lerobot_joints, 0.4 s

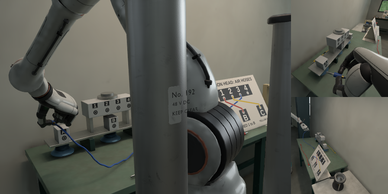R joints -25 23 105 134 -54 -16, 715 146 200, 48 18 -86, 30 -95 -3, 0, tips 25 50 155, 26 79 156, 9 64 89, -15 61 79, -32 60 72. Torso joints 538. Base. Camera -255 278 490, 86 -47 -21, -49 -87 -4
{"j1.pos": -25.0, "j2.pos": 22.8, "j3.pos": 104.9, "j4.pos": 133.7, "j5.pos": -53.8, "j6.pos": -15.7, "grip.pos": 0, "thumb_x.pos": 25.0, "thumb_y.pos": 50.4, "thumb_z.pos": 154.7, "index_x.pos": 26.3, "index_y.pos": 78.9, "index_z.pos": 156.5, "middle_x.pos": 9.2, "middle_y.pos": 63.7, "middle_z.pos": 88.8, "ring_x.pos": -14.7, "ring_y.pos": 61.3, "ring_z.pos": 79.0, "little_x.pos": -31.8, "little_y.pos": 59.9, "little_z.pos": 72.0, "t1.pos": 537.5, "forward.pos": 0.0, "left.pos": 0.0, "turn_left.pos": 0.0}

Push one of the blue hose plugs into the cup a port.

{"j1.pos": -22.0, "j2.pos": 35.1, "j3.pos": 98.0, "j4.pos": 137.1, "j5.pos": -60.0, "j6.pos": -8.6, "grip.pos": 0, "thumb_x.pos": 28.0, "thumb_y.pos": 77.0, "thumb_z.pos": 139.7, "index_x.pos": 31.0, "index_y.pos": 54.8, "index_z.pos": 141.4, "middle_x.pos": 9.2, "middle_y.pos": 63.7, "middle_z.pos": 88.9, "ring_x.pos": -15.0, "ring_y.pos": 61.7, "ring_z.pos": 78.6, "little_x.pos": -31.2, "little_y.pos": 59.8, "little_z.pos": 72.3, "t1.pos": 537.6, "forward.pos": 0.0, "left.pos": 0.0, "turn_left.pos": 0.0}
